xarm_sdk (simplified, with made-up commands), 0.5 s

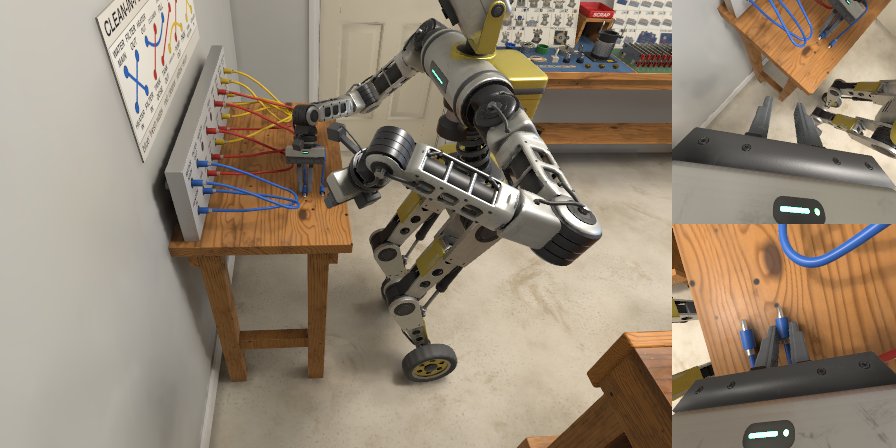R 424 -68 796, 6 47 -88, 99 -12 1, 15. L 393 310 1069, 24 -51 -83, -90 -43 0, 31. Base. Camera 512 921 1590, -14 -71 -69, -99 15 4
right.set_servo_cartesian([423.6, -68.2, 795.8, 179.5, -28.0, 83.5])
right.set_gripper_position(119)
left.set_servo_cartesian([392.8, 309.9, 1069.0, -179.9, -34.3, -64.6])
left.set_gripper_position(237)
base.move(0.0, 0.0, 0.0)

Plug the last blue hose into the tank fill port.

right.set_servo_cartesian([422.6, -72.2, 840.2, 179.5, -28.0, 83.5])
right.set_gripper_position(3)
